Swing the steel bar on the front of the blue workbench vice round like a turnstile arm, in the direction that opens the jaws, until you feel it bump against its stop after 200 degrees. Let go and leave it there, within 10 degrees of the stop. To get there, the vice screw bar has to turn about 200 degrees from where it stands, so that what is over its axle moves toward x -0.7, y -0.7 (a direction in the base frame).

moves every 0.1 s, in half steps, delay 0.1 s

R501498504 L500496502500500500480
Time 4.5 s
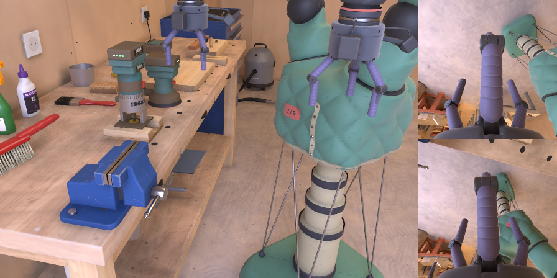C527 R488563482500600500448500585102e529465551 L561561407500600500447500585102e624457450

L492504502501500504500
L479516498501500512460
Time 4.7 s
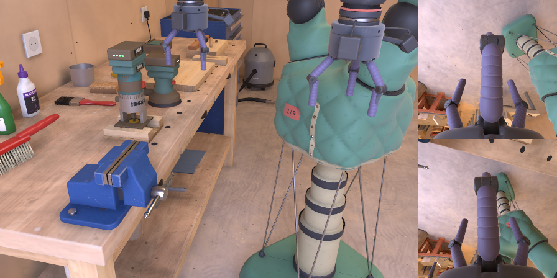C527 R488563482500600500448500585102e529465551 L560561407500600500447500585102e624457450

L459534492501500522460
L442550486503500530460
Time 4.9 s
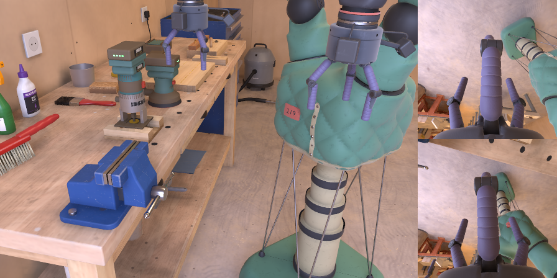C527 R488563482500600500448500585102e528465551 L558563407496600500447497585087e623457450

L426564481502500538463
R500496502 L418572479504500544463
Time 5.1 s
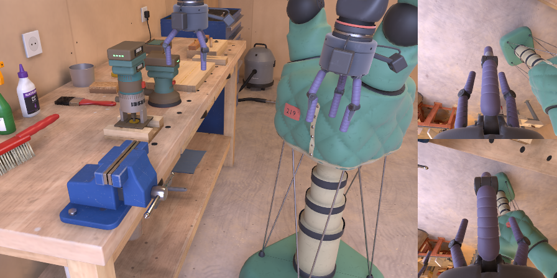C527 R488563482500600500448500585102e528465551 L553568406487599502448492585047e622458447

L414576480504500546500
L412576480504500546475
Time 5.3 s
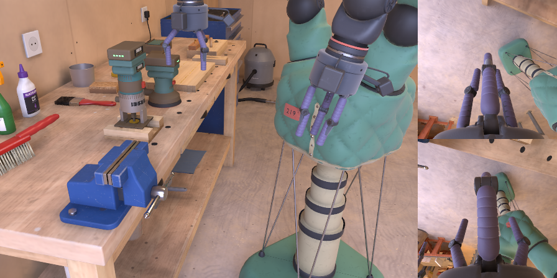C527 R488563482500600500448500585102e528465551 L545575404474596503450484585025e619461444

L411570478502498547500
L413564478502498547500e461574451
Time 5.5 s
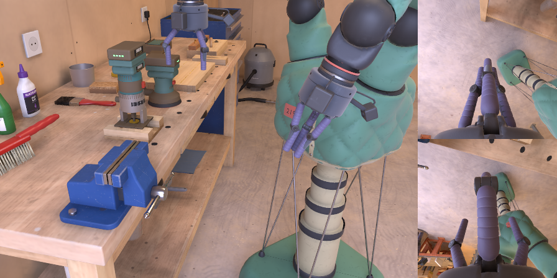C527 R488563482500600500448500585102e529465551 L537582402461592505453475585006e615466439

L416560480502498545500e464590465
L414560482502498545500e466602477
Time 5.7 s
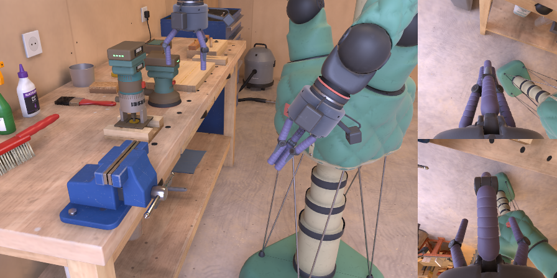C527 R488563482500600500448500585102e529465551 L529588400449586506456468584006e612471434

L411560485502498545500
L407562486502498547500
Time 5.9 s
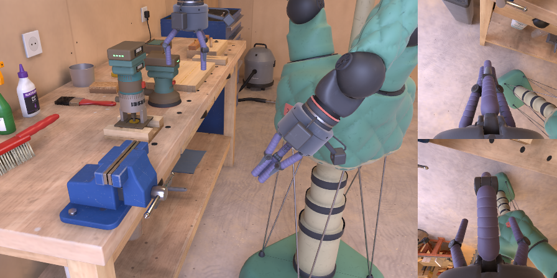C527 R488563482500600500448500585102e529465551 L522594398439579506460462584006e609480432

L403562486502500549500
L399560489502500549500
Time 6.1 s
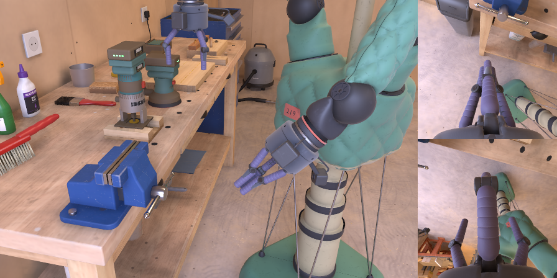C527 R488563482500600500448500585102e529465551 L514599397429570507465456583006e605489429

L398554494502498549500
L401548497502498547500
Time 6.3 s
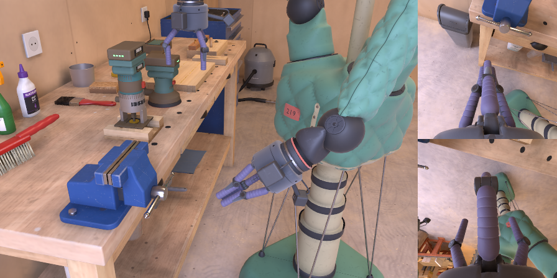C527 R488563482500600500448500585102e529465551 L502606395418557509474450582006e598506427

L410540501501498543500
L423530503502498536500
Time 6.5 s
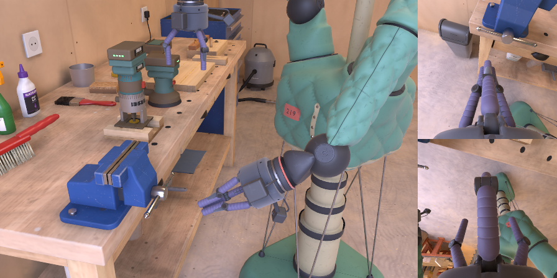C527 R488563482500600500448500585102e529465551 L496610395413548509479447582006e596511426

L439520503500498529500
L456508504500498520500
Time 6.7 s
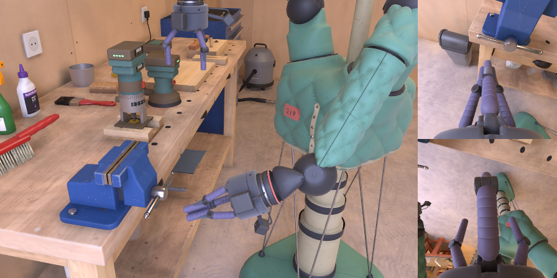C527 R488563482500600500448500585102e529465551 L489613395408539509484444581006e592521425

L472502504499498515500
L485496505
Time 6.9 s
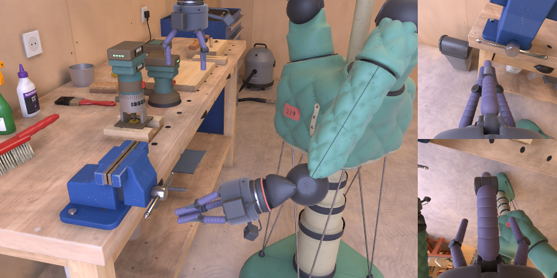C527 R488563482500600500448500585102e529465551 L486614395406534508487443581006e590526426

L495496505
L498496502500500502500
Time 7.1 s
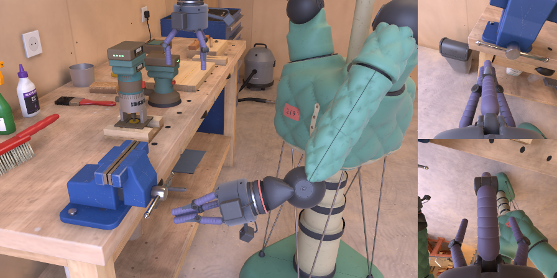C527 R488563482500600500448500585102e529465551 L485614395406532508488443581006e589528426

L500496502
hold
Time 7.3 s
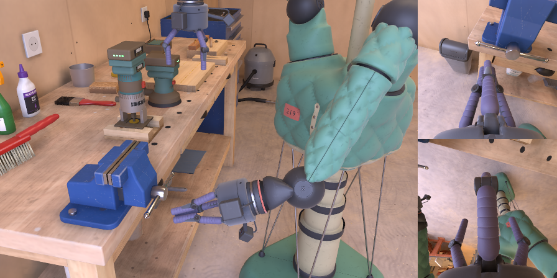C527 R488563482500600500448500585102e529465551 L484614395405532508488443581006e589529426

L495498503
L477502505
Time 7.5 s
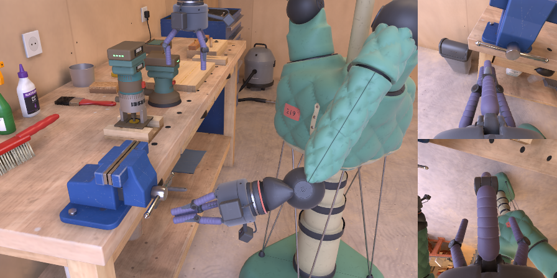C527 R488563482500600500448500585102e529465551 L484614395405531508488443581006e589529426

L457508507
L441516509
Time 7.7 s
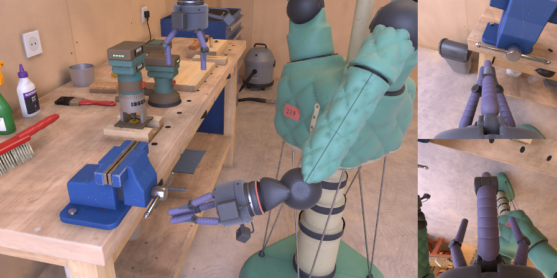C527 R488563482500600500448500585102e529465551 L482614395405531508488443581006e588530426

L436516508
L446510504
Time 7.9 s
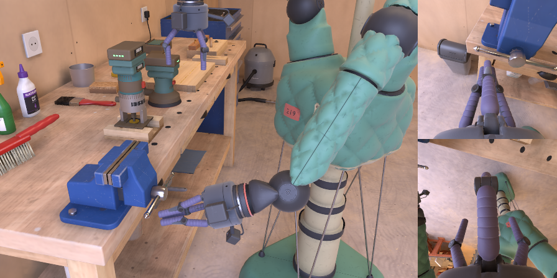C527 R488563482500600500448500585102e529465551 L476616396405531508488443581006e584532426

L461500500
L479484496
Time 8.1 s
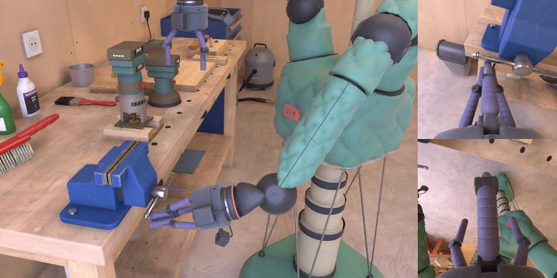C527 R488563482500600500448500585102e529465551 L472618396405531508488443581006e581536427

L491468496
L499452494
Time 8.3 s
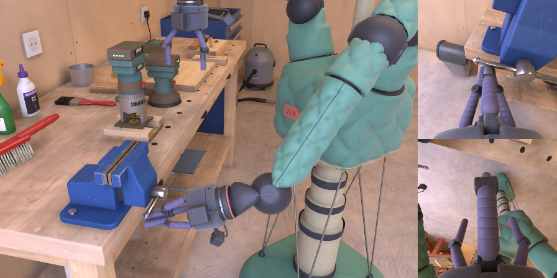C527 R488563482500600500448500585102e529465551 L470617396405532508488443581006e579537427

L501436496
L503426505
